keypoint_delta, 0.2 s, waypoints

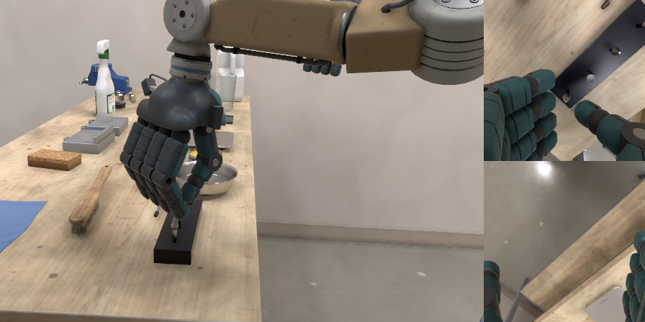R 278 112 1198, 0 100 0, -71 0 -70, 156, tips 0 -96 181, 43 93 184, 14 93 184, -14 93 184, -43 93 184. L -89 272 633, -10 99 -3, 71 9 70, 22, tips 0 26 180, 43 -21 183, 14 -21 183, -14 -21 183, -43 -21 183. Camera 388, 2 32 95, 100 -6 0

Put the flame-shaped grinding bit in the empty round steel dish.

R500500500500500500500500500 L500500500496500497503501503t500500501i500499500m500499500r500499500l500499500
